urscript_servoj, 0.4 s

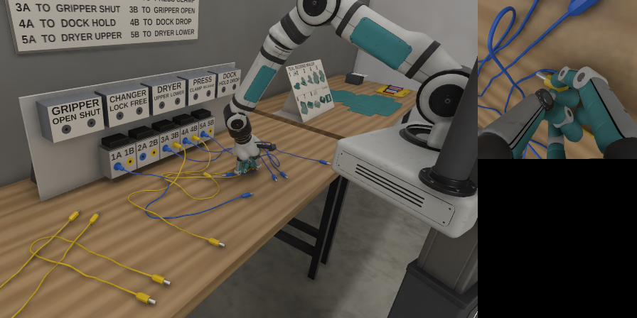R joints -22 58 95 -47 42 -6, 590 84 22, 12 -48 -87, 40 82 -40, 30, tips 0 29 98, 6 -7 143, 16 22 108, -10 8 146, 14 5 119. Torso joints 784. Base. Camera -252 791 593, 71 -54 -45, -57 -82 9
servoj([-0.3887, 1.0150, 1.6578, -0.8251, 0.7355, -0.1002])
rq_move(207)
set_thumb([0.000, 0.029, 0.098])
set_index([0.006, -0.007, 0.143])
set_middle([0.016, 0.022, 0.108])
set_ring([-0.010, 0.008, 0.146])
set_little([0.014, 0.005, 0.119])
set_torso([0.784])
set_base([0.000, 0.000, 0.0000])

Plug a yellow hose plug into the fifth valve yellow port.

servoj([-0.3810, 0.8691, 1.7825, -0.9083, 0.6717, -0.1554])
rq_move(231)
set_thumb([0.000, 0.028, 0.100])
set_index([-0.008, 0.004, 0.132])
set_ring([0.004, -0.005, 0.134])
set_little([0.016, 0.005, 0.116])
